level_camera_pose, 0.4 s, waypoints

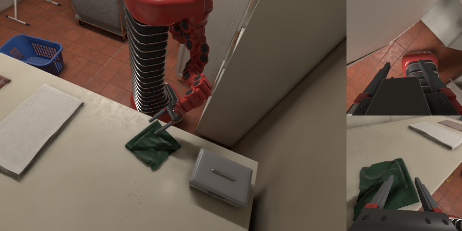R 1 783 420, -73 59 -34, -42 0 91, 60. L 335 1053 1437, 0 100 0, 38 0 -92, 80. Camera 1750, 10 84 53, 99 -12 0
R500696355427559466458500591060 L584763609500600500538500408080

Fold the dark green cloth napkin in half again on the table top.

R498703355436561453440500580025
